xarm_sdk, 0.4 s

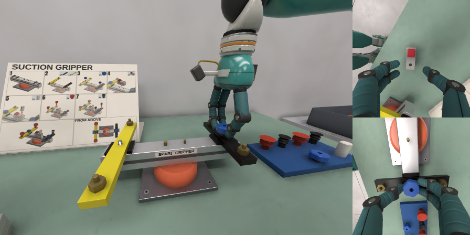R 373 -240 114, 0 0 -100, 96 -27 0, 27, tips 0 -23 146, 12 21 146, -12 21 147. L 381 179 103, 0 0 -100, 95 32 1, 48, tips 0 33 146, 12 -32 147, -12 -32 147. Base. Head -24 20. Camera 193 -38 227, 86 -38 -34, -41 -91 0
right.set_servo_cartesian([373.2, -240.0, 113.6, -179.8, -0.2, 74.2])
right.set_gripper_position(183)
right.move_thumb(0.0, -23.3, 145.6)
right.move_index(11.5, 20.6, 146.1)
right.move_middle(-11.5, 21.3, 146.7)
left.set_servo_cartesian([381.2, 179.1, 102.5, 179.7, -0.1, 108.4])
left.set_gripper_position(322)
left.move_thumb(0.0, 32.9, 145.6)
left.move_index(11.5, -32.0, 146.7)
left.move_middle(-11.5, -32.0, 146.7)
base.move(0.0, 0.0, 0.0)
head.move(-24.1, 20.1)

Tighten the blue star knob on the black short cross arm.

right.set_servo_cartesian([373.7, -239.0, 113.2, -179.8, -0.3, 30.8])
right.set_gripper_position(83)
right.move_thumb(0.0, -15.1, 142.4)
right.move_index(11.5, 16.7, 145.1)
right.move_middle(-11.5, 15.4, 144.8)
left.set_servo_cartesian([381.2, 179.0, 102.1, 179.7, -0.2, 108.4])
left.set_gripper_position(327)
left.move_thumb(0.0, 33.3, 145.9)
left.move_index(11.5, -32.4, 146.8)
left.move_middle(-11.5, -32.4, 146.8)
base.move(-0.1, -0.1, 0.0)
